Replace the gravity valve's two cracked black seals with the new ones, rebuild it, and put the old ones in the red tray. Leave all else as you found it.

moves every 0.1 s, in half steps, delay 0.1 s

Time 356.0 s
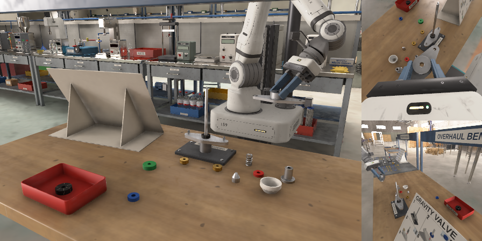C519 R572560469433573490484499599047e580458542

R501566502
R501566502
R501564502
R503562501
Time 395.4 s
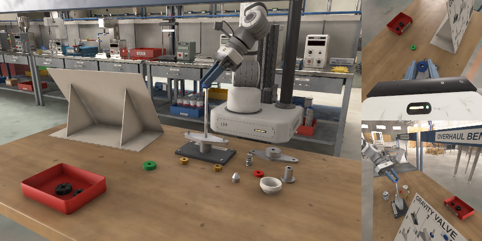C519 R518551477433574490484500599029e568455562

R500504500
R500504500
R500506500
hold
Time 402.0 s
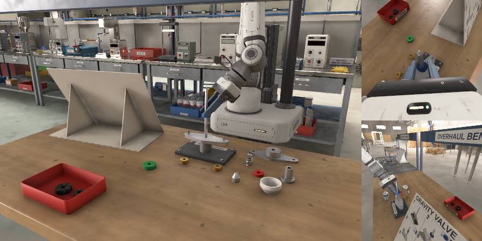C519 R518576477433574490484500599029e565458541

R500510500
R500512500
R500512500
R500512500
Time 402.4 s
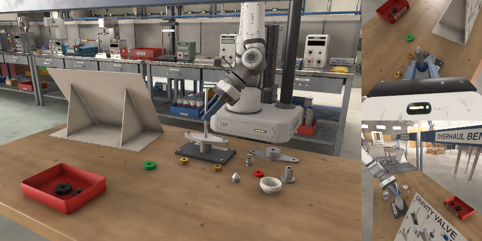C519 R518579477433573490484500599029e565459539

R500512500
R500510500
R500510500
R500512500
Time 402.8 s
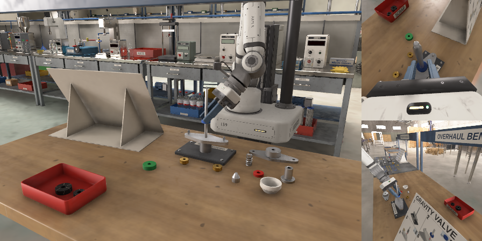C519 R517581477433573490484500599029e564459536

R500512500
R500512500
R500512500
R500512500
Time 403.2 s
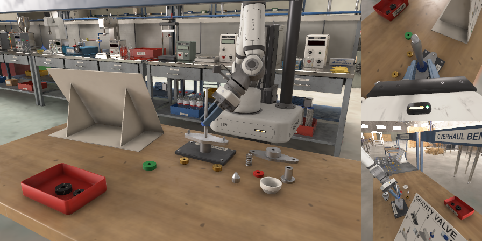C519 R517583477433574490484500599029e564460534

R500512500
R500512500
R500512500
R500510500
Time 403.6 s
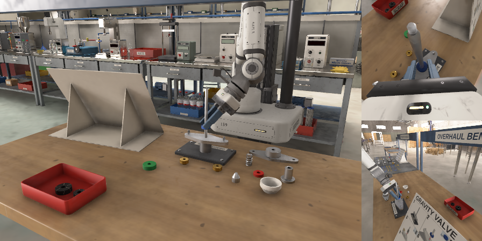C519 R518586477433574490484500599029e564461531

R500512500
R500512500
R500512500
R500510500
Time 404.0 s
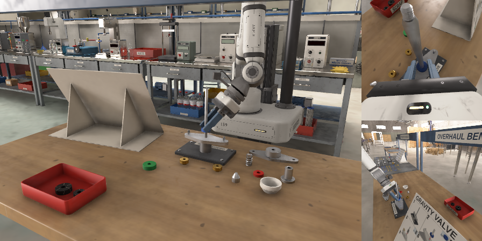C519 R518589477433574490484500599029e563462528

R500510500
R500510500
R500508500
R500506500
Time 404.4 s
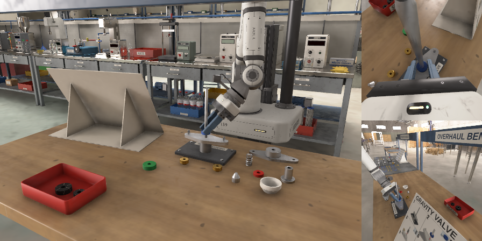C519 R517591477433574490484500599029e563463526

hold
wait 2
R500500500
R500502500
hold
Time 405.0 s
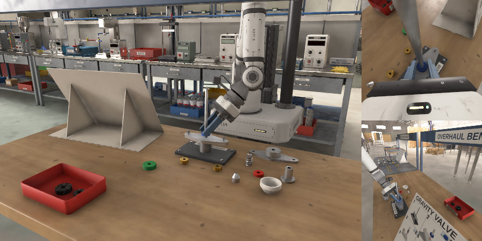C519 R517592477433574490484500599029e563463525

R500502500
R500502500
R500502500
R500502500
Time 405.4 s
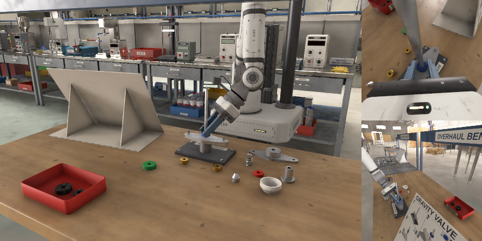C519 R517592477433574490484500599029e563464525

R500504500
hold
R500502500
R500502500
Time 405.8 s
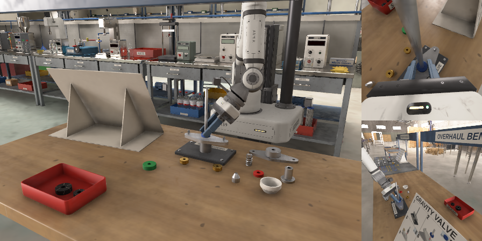C519 R517593477433574490484500599029e563464524

hold
R500502500
R500502500
R500504500
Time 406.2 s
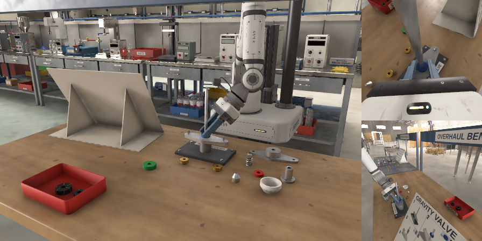C519 R517593477433574490484500599029e563464523

hold
R500502500
R500502500
hold
R500500500
hold
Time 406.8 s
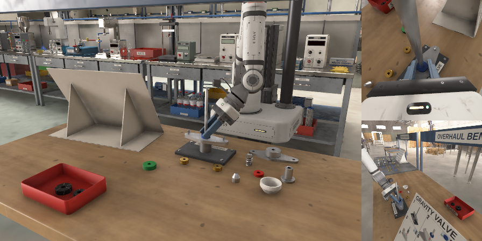C519 R517594477433574490484500599029e563465523

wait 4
R500500500500500500514
hold
hold
hold
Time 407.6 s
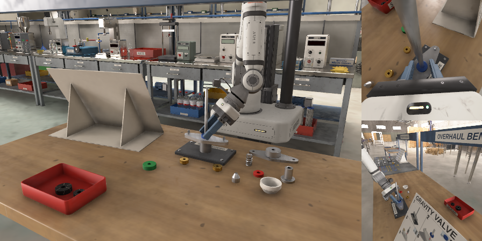C519 R517594477433574490484500599043e563465523

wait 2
R506494501500500500517
R511486502
R517478503
R524474503
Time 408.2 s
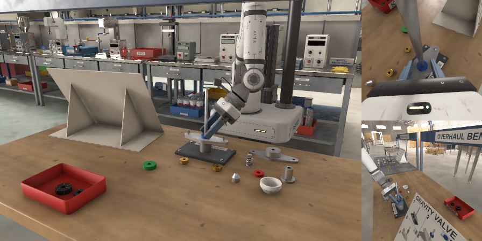C519 R519593477433574490484500599051e563464524

R540472502
R558476499
R575486497
R586496491
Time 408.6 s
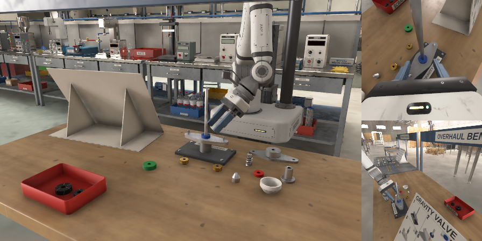C519 R527587478433573489484500599060e568461530

R592502490
R594504491
R592504492
R591504491
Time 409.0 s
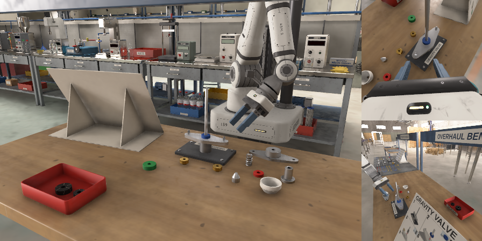C519 R546587476433573489484500599060e576462529

R592504490
R592508490
R581518488
R566532486
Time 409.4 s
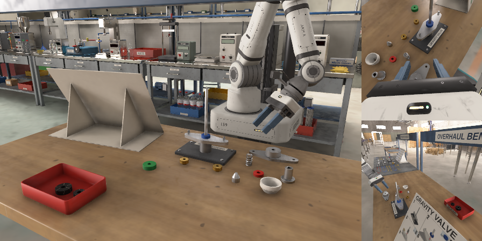C519 R565588475433573489484500599060e585464527

R545544484
R529548485
R514546488
R505540489
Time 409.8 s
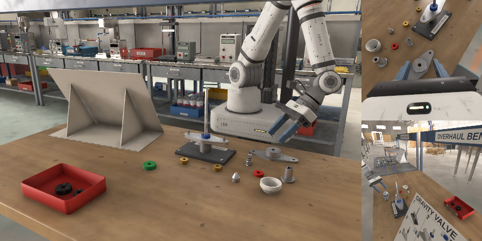C519 R575596472433573490484499599060e594470519

R494534492
R489528495
R488522496
R488518496
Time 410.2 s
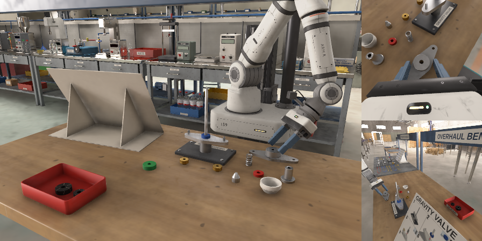C519 R575604470433573490484499599060e596475512

R489514498
R492510498
R496504501
hold
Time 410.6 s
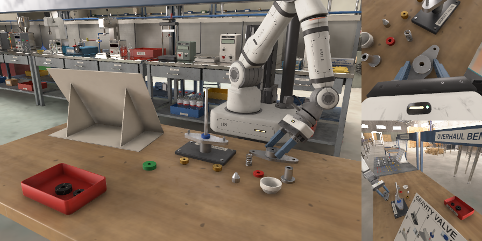C519 R573607469433574490484500599060e596476510

hold
hold
hold
R500498500
hold
hold
hold
R500500500500500500492
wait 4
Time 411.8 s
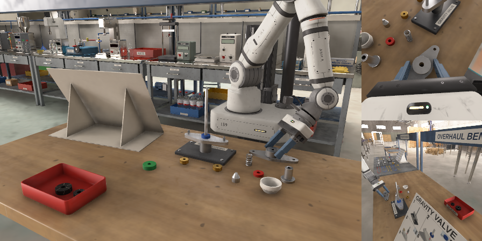C519 R573607469433574490484500599060e596476510

hold
R500498500500500500492
hold
R500500500500500500492
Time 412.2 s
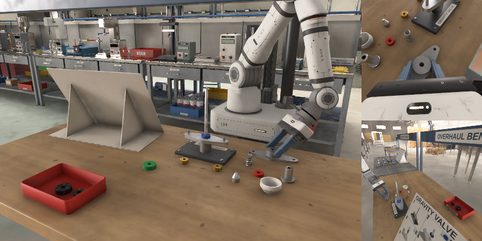C519 R573607469433574490484500599047e596476510

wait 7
R500494500
R500490500
R500482500
R500474500
